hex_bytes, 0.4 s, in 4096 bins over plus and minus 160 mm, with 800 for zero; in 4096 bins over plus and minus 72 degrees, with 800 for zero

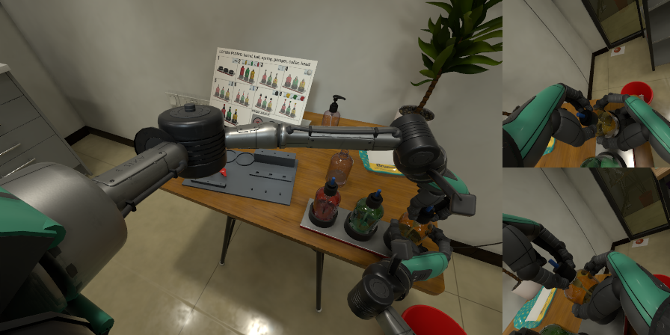R 341 466 254, 34 26 91, 94 0 -35, 54, tips 14 8 124, 24 77 126, 6 78 125, -10 43 56, -22 41 51. L 336 414 258, 0 100 1, -100 0 -6, 22, tips 16 -27 124, 24 -65 125, 6 -64 125, -10 -40 59, -21 -40 53. Base. Head 27 39. Camera 1304, -4 71 71, 100 5 0

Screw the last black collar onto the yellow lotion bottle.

80080080080080080095F8008008008008008008008008008008008008008008007F17F27FC81580DBAEECD7F37FF7FA8008008008008008007F57EB7E67FC7F67F1800800800800800
